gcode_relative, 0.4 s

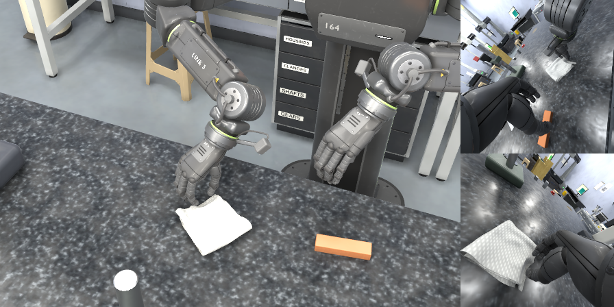R 604 -178 38, 1 -1 -100, 84 -55 1, 24, tips 13 21 104, 18 58 106, 4 58 105, -10 59 102, -24 60 92. L 539 55 148, 0 0 -100, -81 59 0, 49, tips 13 -8 104, 18 -70 105, 3 -70 105, -10 -70 102, -23 -72 92. Camera 1239 143 836, -66 -27 -70, -38 93 0

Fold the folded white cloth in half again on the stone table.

T1 G91 G1 X-0.3 Y-0.5 Z-0.7 A0.0 B-0.3 C-0.5 S24.1
T2 G91 G1 X0.0 Y0.0 Z0.0 A0.0 B0.0 C0.0 S49.4
